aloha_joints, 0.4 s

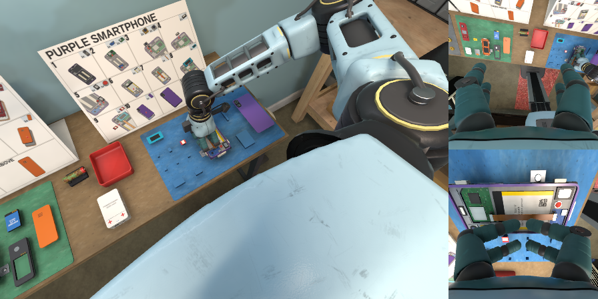R joints 79 54 -111 113 -109 63 73, 392 -200 867, 1 5 -100, -99 14 0, 6, tips 19 -11 109, 19 11 109, -19 11 109, -19 -11 109. L joints 121 28 -88 67 -70 115 -47, 508 172 1317, 0 0 -100, 0 -100 0, 112, tips 19 66 131, 19 -66 131, -19 -66 131, -19 66 131. Torso joints 779. Base. Head -40 64. Camera 102 -43 1459, 33 -28 -90, -65 -76 0
[2.106, 0.495, -1.535, 1.162, -1.228, 2.012, -0.817, 1.00, 0.019, 0.066, 0.131, 0.019, -0.066, 0.131, -0.019, -0.066, 0.131, -0.019, 0.066, 0.131, 1.376, 0.948, -1.943, 1.980, -1.898, 1.095, 1.267, 0.06, 0.019, -0.011, 0.109, 0.019, 0.011, 0.109, -0.019, 0.011, 0.109, -0.019, -0.011, 0.109, 0.779, 0.000, 0.000, 0.000, -0.705, 1.116]

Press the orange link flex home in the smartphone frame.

[2.106, 0.495, -1.535, 1.162, -1.228, 2.012, -0.817, 1.00, 0.019, 0.066, 0.131, 0.019, -0.066, 0.131, -0.019, -0.066, 0.131, -0.019, 0.066, 0.131, 1.357, 0.937, -1.948, 1.959, -1.913, 1.077, 1.266, 0.06, 0.019, -0.011, 0.109, 0.019, 0.012, 0.109, -0.019, 0.011, 0.108, -0.019, -0.010, 0.108, 0.779, 0.000, 0.000, 0.000, -0.704, 1.115]
